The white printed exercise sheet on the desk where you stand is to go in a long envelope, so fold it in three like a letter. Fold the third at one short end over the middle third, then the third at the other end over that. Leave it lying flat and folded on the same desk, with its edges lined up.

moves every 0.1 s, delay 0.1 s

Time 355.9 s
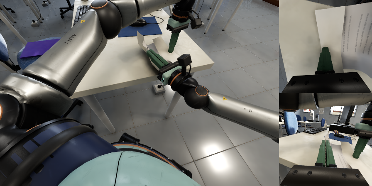C556 R509572343448500585584486552002e602566258 L537589368500600500415500447000e477539331

R489509494516500475500
R491509495516500475500
R493509496515501476500
R493509496514501476500
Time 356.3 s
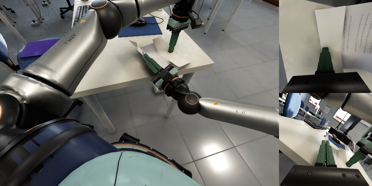C556 R504575340447499585571444543002e599561262 L537589368500600500415500447000e477539331

R494508497514500476500
R495508498514500478500
R496508498513500479500
R497507498512500479500
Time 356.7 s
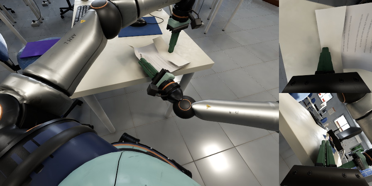C556 R502579339448499585546416528002e596555265 L537589368500600500415500447000e477539331

R497506499511500482500
R498504500507500489500
hold
hold
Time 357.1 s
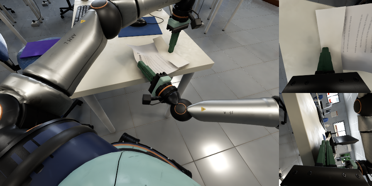C556 R501581338448500585526405515002e594552267 L537589368500600500415500447000e477539331

R500501500499500500514
hold
hold
hold
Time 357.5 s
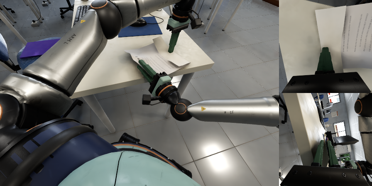C556 R501581338448500585526405516016e594551267 L537589368500600500415500447000e477539331

hold
hold
hold
R505500492
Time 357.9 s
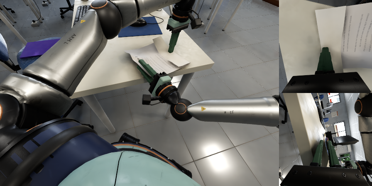C556 R501581338448500585526405516016e594551267 L537589368500600500415500447000e477539331

R512500481e514497490
R518500473501500500500e520496485
R520501468502500499500
R521502465502500497500
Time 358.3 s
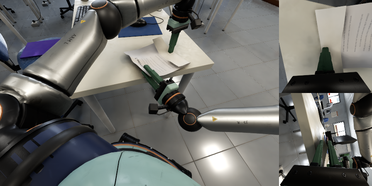C556 R508582327448500585525404515016e601551261 L537589368500600500415500447000e477539331

R520503466502500496500
R519503469503500495500
R517503472503500495500
R510502482502500497500
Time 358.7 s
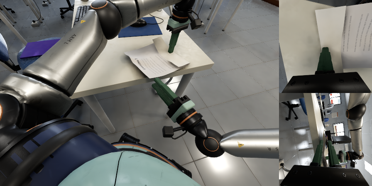C556 R516583313448500585518402512016e610550252 L537589368500600500415500447000e477539331

R504501493
hold
hold
hold
R501500501499500502484
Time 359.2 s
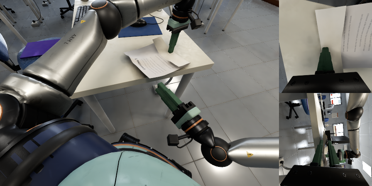C556 R517583311448500585518402511016e611550250 L537589368500600500415500447000e477539331

R506498501494501511500
R512496501489503520500e510508486
R515496501485504527500e512511482
R517495502483504531500e513513478
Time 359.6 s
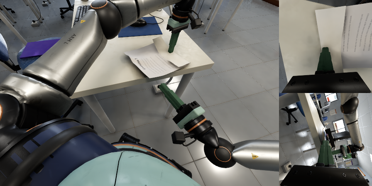C556 R521581311451499587543413524000e615554245 L537589368500600500415500447000e477539331

R518495503483504532500e513512477
R518497503484503532500
R518497505484503532500
R518498506485503532500
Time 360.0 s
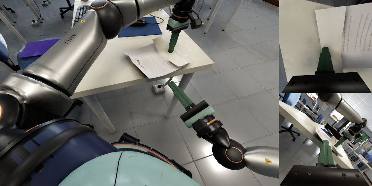C556 R530580313456499590579452538000e619559235 L537589368500600500415500447000e477539331

R519499508485503532500
R520499509485503533500
R519500510485503534500e503510484
R519500510486502534500e502509485
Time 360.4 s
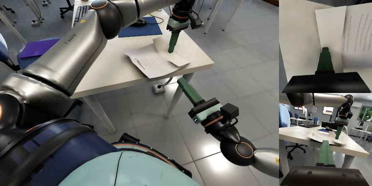C556 R538579316461499592592506539000e621565226 L537589368500600500415500447000e477539331

R518500511487502533500
R518501511487503533500
R517501510487503534500
R518500511487502534500
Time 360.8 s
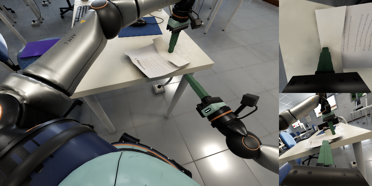C556 R546579321466498594577558529000e621570221 L537589368500600500415500447000e477539331

R516500511488502534500
R516500511488503535500
R516500511488503534500
R516501511489502534500
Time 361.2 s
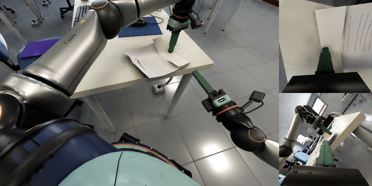C556 R553579325470499595537592513000e620575217 L537589368500600500415500447000e477539331

R514501510490502531500e498508496
R512501508491502526500e499504498
R508500505495502516500e499502499
Re499501500
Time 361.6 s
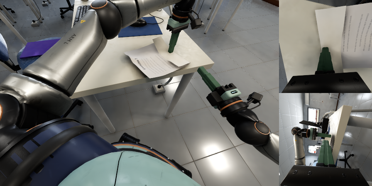C556 R558579329473500596500600500000e619577216 L537589368500600500415500447000e477539331

hold
hold
L499504501500502500500
L498504500500505500500
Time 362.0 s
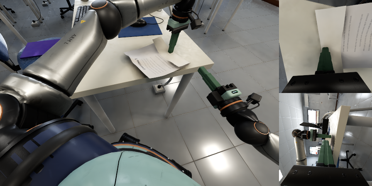C556 R558579329473499596500600501000e619578216 L537589368500600500414500448000e477539331

L497503499500507500500
L496503498500509501500
L496503498500510501500
L495503498500510501500
